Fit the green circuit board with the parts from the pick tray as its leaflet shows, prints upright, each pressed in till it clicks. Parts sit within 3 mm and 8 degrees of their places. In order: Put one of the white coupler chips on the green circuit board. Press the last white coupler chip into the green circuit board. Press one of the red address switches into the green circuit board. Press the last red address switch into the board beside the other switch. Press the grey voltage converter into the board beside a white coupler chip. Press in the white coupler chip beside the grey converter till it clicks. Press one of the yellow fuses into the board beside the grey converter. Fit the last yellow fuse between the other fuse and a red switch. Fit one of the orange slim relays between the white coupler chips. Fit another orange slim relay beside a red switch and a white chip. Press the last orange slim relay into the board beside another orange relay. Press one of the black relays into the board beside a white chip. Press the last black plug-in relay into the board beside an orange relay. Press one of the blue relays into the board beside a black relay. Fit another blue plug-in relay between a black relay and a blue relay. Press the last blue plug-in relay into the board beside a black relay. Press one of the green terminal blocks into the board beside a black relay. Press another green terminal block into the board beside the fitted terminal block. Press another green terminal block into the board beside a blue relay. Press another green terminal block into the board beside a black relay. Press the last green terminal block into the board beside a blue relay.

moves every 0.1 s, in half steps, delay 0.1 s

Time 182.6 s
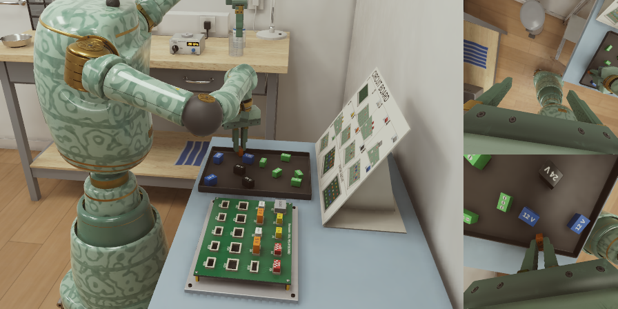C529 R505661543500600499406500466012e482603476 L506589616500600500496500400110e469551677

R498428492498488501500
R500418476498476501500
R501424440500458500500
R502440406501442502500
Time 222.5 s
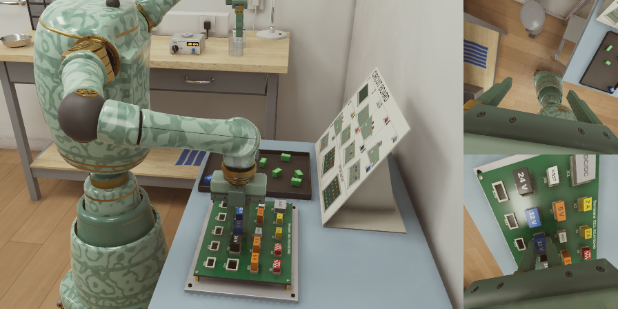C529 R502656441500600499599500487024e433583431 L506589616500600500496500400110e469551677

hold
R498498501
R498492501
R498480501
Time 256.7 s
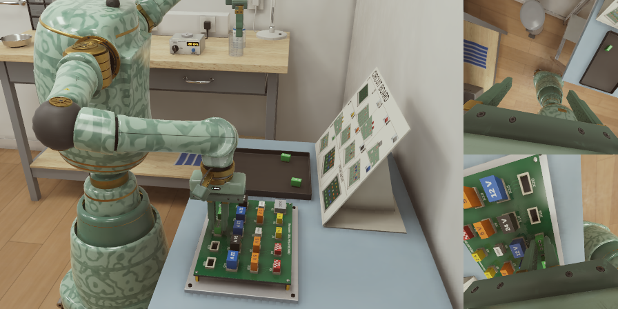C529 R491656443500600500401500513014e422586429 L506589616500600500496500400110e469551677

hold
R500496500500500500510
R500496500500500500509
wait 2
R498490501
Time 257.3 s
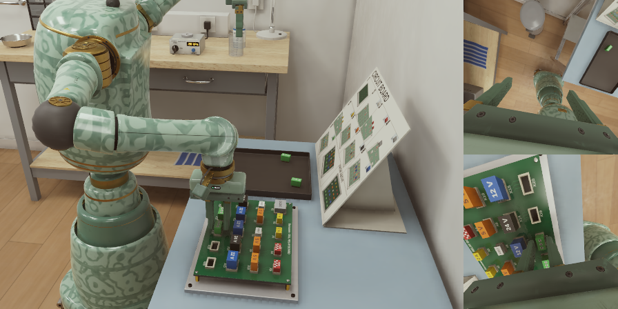C529 R491656443501600500401501513023e422586429 L506589616500600500496500400110e469551677

R498472501
R508460512500488500500
R527458534500468500500
R549468559498454501504e564482510
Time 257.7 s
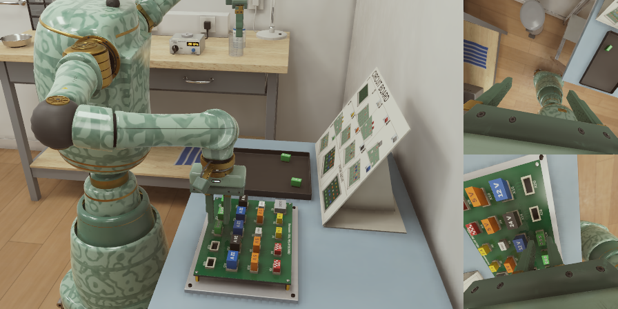C529 R492651444501600500400501510023e422586429 L506589616500600500496500400110e469551677

R568480579498450501500
R579490589500448500500
R579500593500448500500
R580504595500448500500
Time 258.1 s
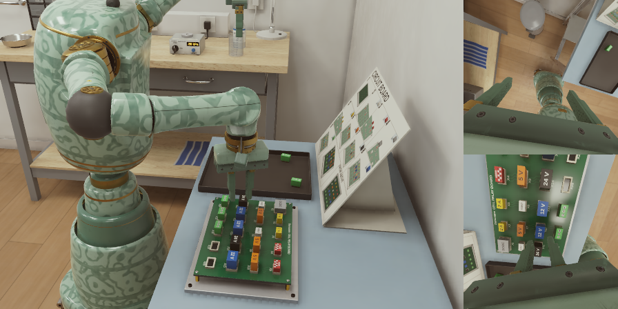C529 R505646459500600499403500474027e439582433 L506589616500600500496500400110e469551677

R582506594500448500500
R582512594502450499500
R581514592502450499500
R575518589501448497500
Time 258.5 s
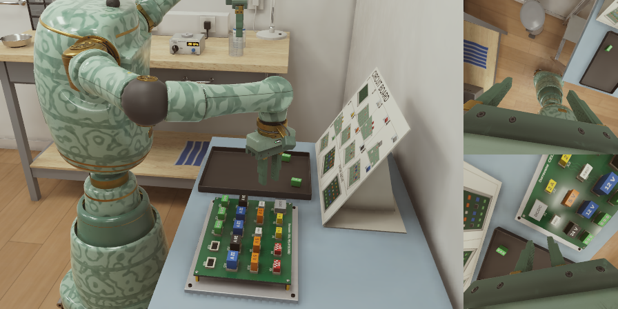C529 R523648479500600499420499440027e461581446 L506589616500600500496500400110e469551677

R567520577501448497500
R554520563501452497500
R542522547501456497500
R529520533501464497500
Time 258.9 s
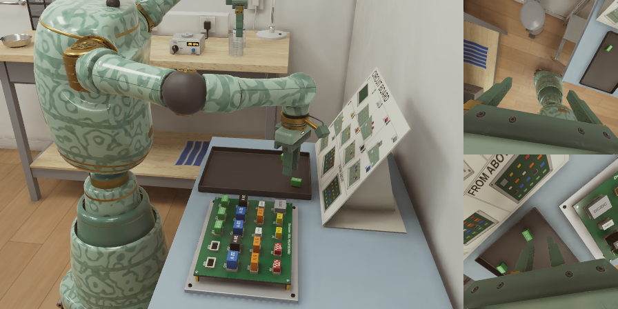C529 R538652495500600499448499414027e476583461 L506589616500600500496500400110e469551677

R516518519500478500500
R508514507500490500500
hold
hold
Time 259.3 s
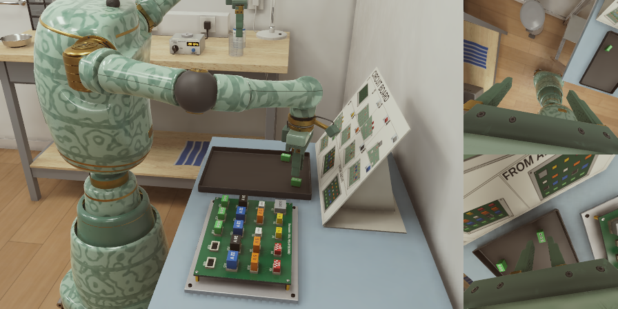C529 R542656500500600499465499406027e480585468 L506589616500600500496500400110e469551677

hold
R497510499
R496524497499498498500
R496530497
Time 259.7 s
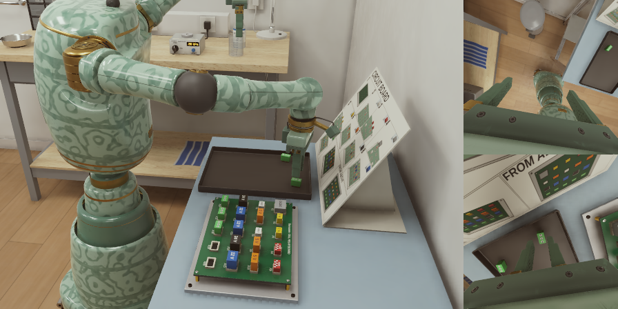C529 R542657500500600499465499406027e480586467 L506589616500600500496500400110e469551677

R499528498
R500520500
R498512501
hold
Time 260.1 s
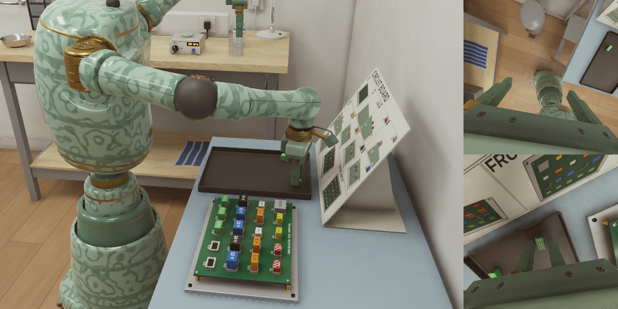C529 R542663500501600499466499406027e480589468 L506589616500600500496500400110e469551677

R499500498500500500473
hold
hold
hold
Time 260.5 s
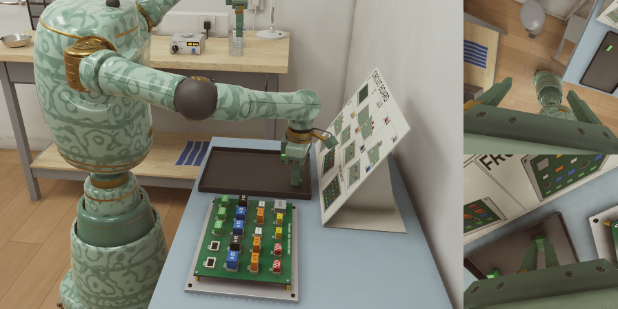C529 R542663500501600499466499406014e480589468 L506589616500600500496500400110e469551677

R498496501
R497488499500502500500
R493476494500506500500
R484468479502520499500
R471464461502532499500
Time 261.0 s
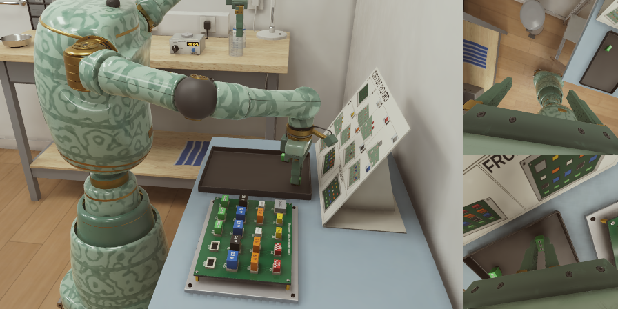C529 R541661499501600499464499407014e480588467 L506589616500600500496500400110e469551677

R458464443500540500500
R446466428499542503500
R440468418501544502500
R434470411501544502500
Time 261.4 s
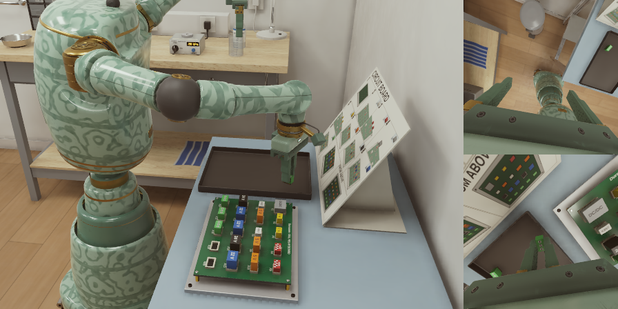C529 R533653488501600499440500420014e471584455 L506589616500600500496500400110e469551677

R432472411501544502500
R432476411499544503500
R431478409499544503500
R432482411500544500500
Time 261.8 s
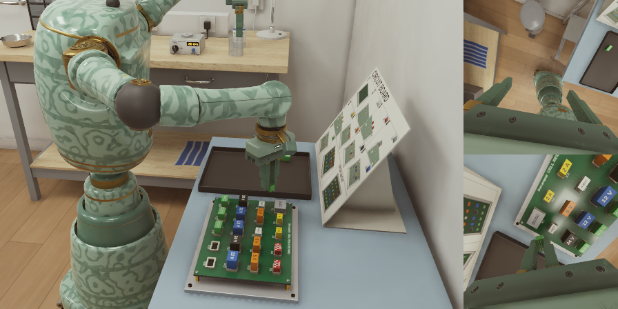C529 R519647469501600499417501444014e454582440 L506589616500600500496500400110e469551677

R431484409500544500500
R432486406499544503500
R433492408499544503500
R433498410500544500500
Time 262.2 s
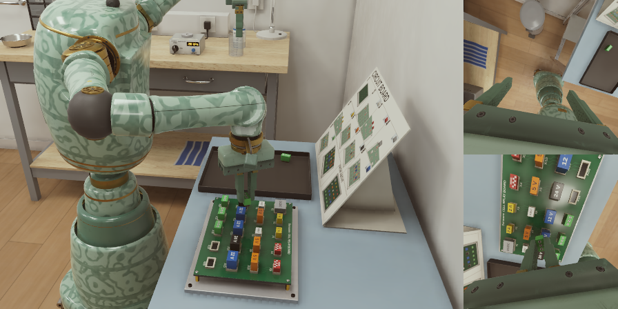C529 R504644450501600499404501473014e435583432 L506589616500600500496500400110e469551677

R438504419500544500500
R449514433501542502500
R469528457499530503500
R483536477498518501500
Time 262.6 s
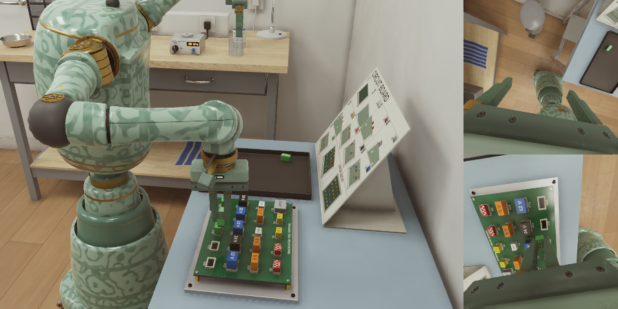C529 R491645433501600500400501505014e420585429 L506589616500600500496500400110e469551677

R494532492
R496522497
R500510500
hold
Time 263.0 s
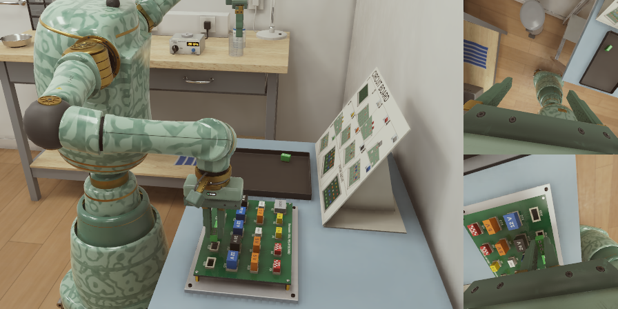C529 R489652430500600499401500513014e418586429 L506589616500600500496500400110e469551677

hold
hold
R499506498
R498514496
R499514498
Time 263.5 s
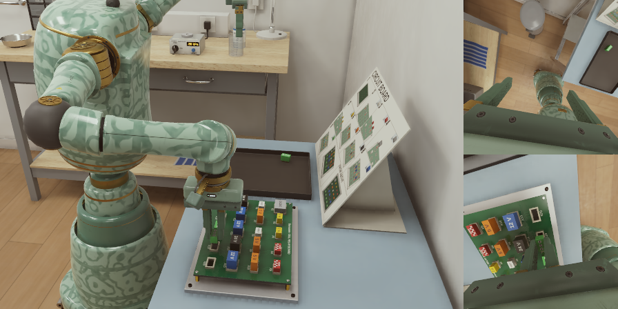C529 R489652430500600499401501513014e418586429 L506589616500600500496500400110e469551677

R499510503
R498508505
R497506504
R500504500
